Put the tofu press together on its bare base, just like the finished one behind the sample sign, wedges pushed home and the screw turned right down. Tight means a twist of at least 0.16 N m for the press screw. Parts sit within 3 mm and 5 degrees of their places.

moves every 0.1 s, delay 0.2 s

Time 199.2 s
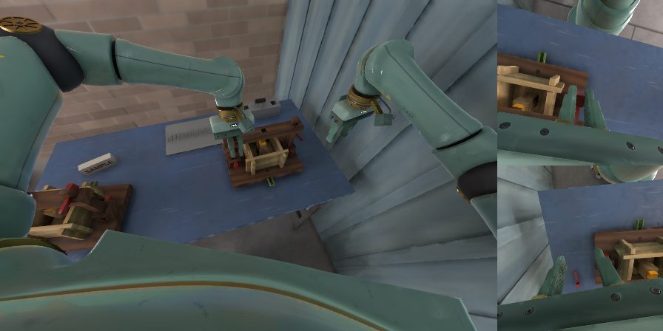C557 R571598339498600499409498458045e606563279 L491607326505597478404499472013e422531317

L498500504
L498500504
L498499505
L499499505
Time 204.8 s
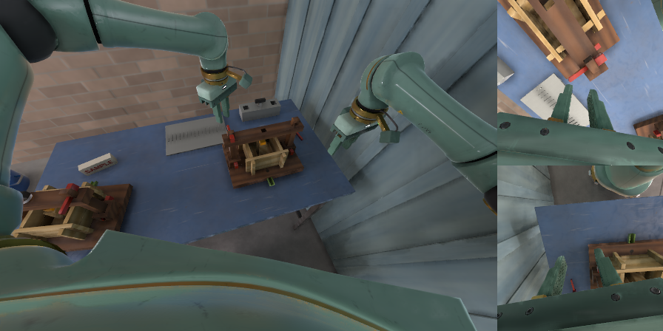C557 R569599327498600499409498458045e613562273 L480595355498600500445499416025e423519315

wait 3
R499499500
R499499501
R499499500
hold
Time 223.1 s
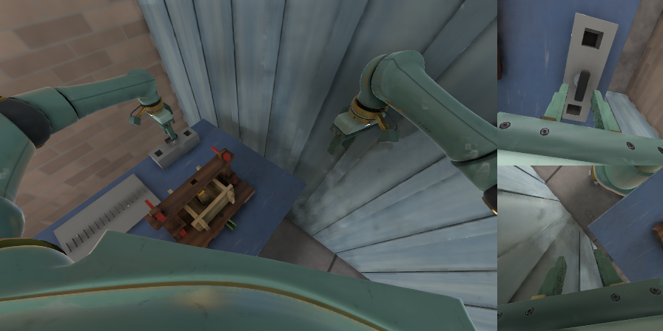C557 R568598327498600499409498458045e613562273 L419629369500600502424499564036e396552304

L499509500
L500503500500501500470
L500500500
hold
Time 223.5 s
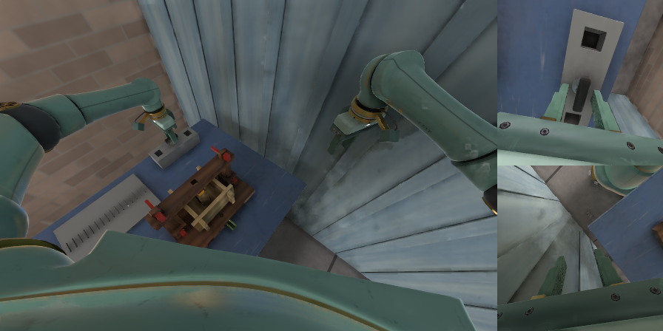C557 R568598327498600499409498458045e613562273 L419635369501600502424499565036e398555304

hold
L500498499
L500490499
L500479499
L500467499
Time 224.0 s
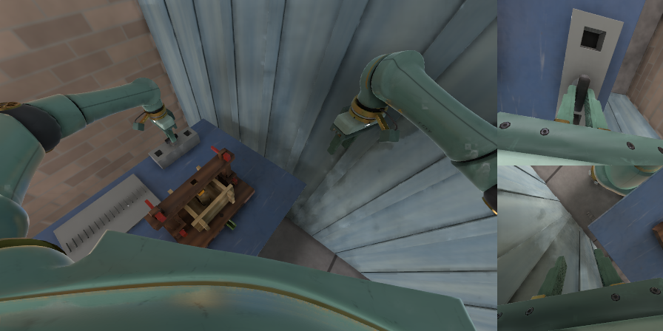C557 R568598327498600499409498458045e613562273 L419635369500600502424499565015e398555304

L501458499
L502461496
L505469491
L513475479
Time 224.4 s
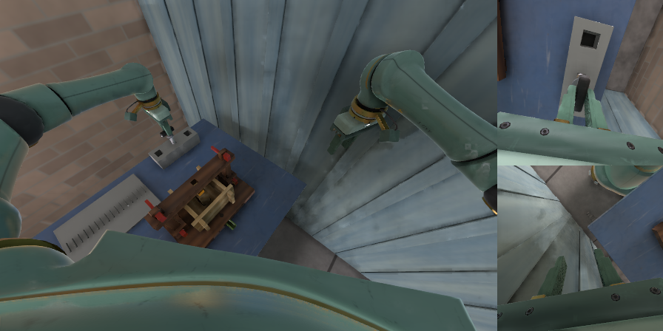C557 R568598327498600499409498458045e613562273 L419622369500600503424499565015e394549303

L521477467500499500500
L527476459
L530475455
L530476453
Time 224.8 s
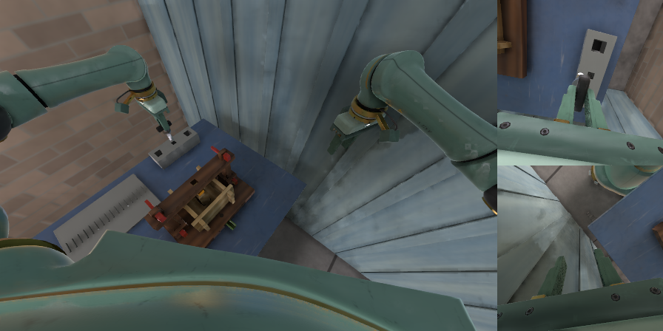C557 R568598327498600499409498458045e613562273 L424610360500600503424498565015e388544298

L530477453
L530477453e496485496
L530477453
L530476453
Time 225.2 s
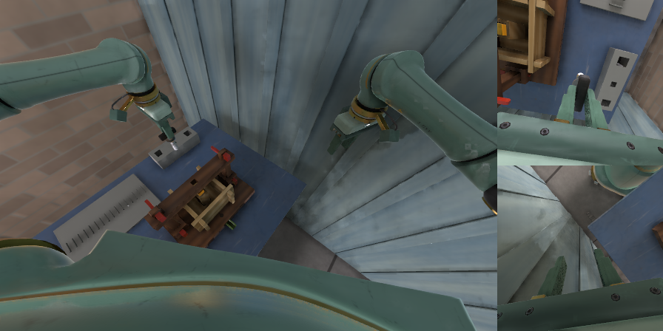C557 R568598327498600499409498458045e613562273 L438599340500600504423498564015e383539293

L530476453498499500500
L529477455
L527480458
L521489466
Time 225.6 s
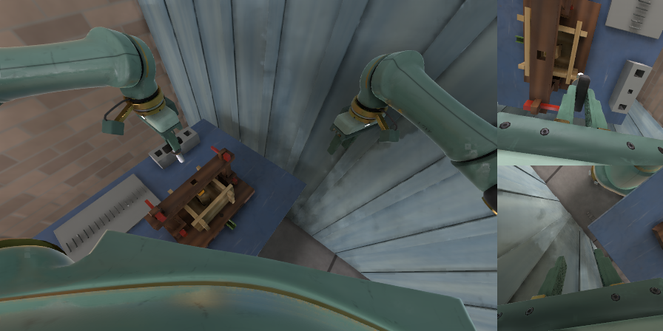C557 R568598327498600499409498458045e613562273 L451589320500600503423498564015e384532294

L515499476
L509508486
L504512494
L501509498
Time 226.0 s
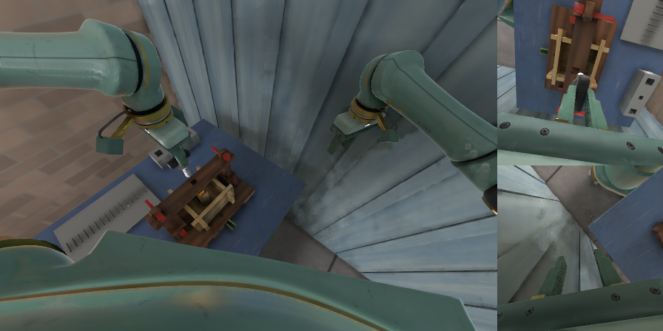C557 R568598327498600499409498458045e613562274 L460584305500600502423498564015e389527299

hold
hold
hold
L501500500
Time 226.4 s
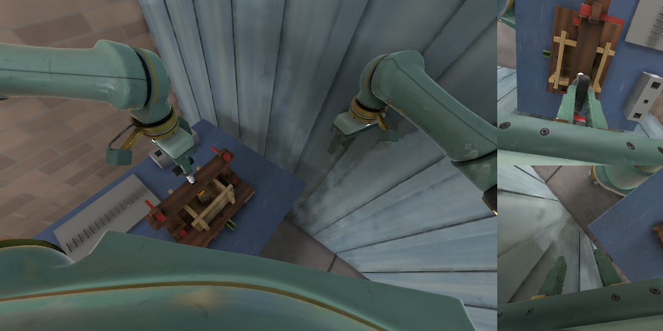C557 R568598327498600499409498458045e613562273 L461588304500600502423499564015e390529300

L501503500
L502505500501500500500
L502504501
L501504501
